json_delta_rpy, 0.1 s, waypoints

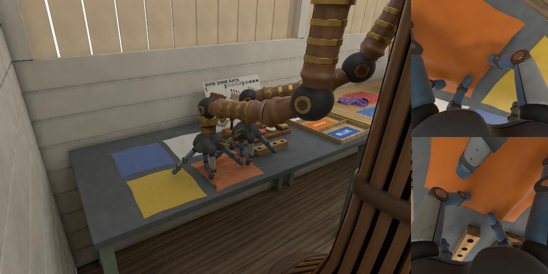R 481 134 24, 0 0 -100, 94 -35 0, 56, tips 0 -38 179, 144 0 159, 0 38 179, -146 0 158. L 473 336 23, 0 0 -100, -95 31 0, 56, tips 0 38 179, 146 0 157, 0 -37 179, -146 0 157. Base. Camera -364 844 640, 78 -46 -42, -51 -86 -1

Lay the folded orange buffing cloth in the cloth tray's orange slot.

{"right": {"position": {"x": -0.3, "y": 1.3, "z": -2.9}, "grip": 0.28, "index": {"index_x": 2.1, "index_y": 0.0, "index_z": -1.6}, "middle": {"middle_x": 0.0, "middle_y": 0.1, "middle_z": 0.0}, "ring": {"ring_x": -0.3, "ring_y": 0.0, "ring_z": -0.2}}, "left": {"position": {"x": 0.0, "y": 0.4, "z": -2.5}, "rotation": {"roll": 0.1, "pitch": 0.6, "yaw": 0.0}, "thumb": {"thumb_x": 0.0, "thumb_y": 0.3, "thumb_z": 0.8}, "index": {"index_x": 0.0, "index_y": 0.0, "index_z": 0.1}, "middle": {"middle_x": 0.0, "middle_y": -0.1, "middle_z": 0.0}, "ring": {"ring_x": -0.3, "ring_y": 0.0, "ring_z": -0.1}}, "base": {"forward": 0.5, "left": 0.3, "turn_left": 0.0}}
